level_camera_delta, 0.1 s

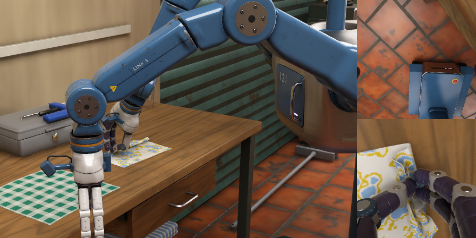R -177 538 1501, -36 87 35, -62 -50 60, 0, tips 0 -8 146, 12 5 147, -12 5 147. L -160 497 964, 0 100 0, -22 0 98, 126, tips 0 75 145, 12 -74 147, -12 -74 147. Camera 567, 0 29 96, 100 -1 0

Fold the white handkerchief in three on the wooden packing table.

R500500500500500500501t500510495i500492496m500492497 L500500500500500500500
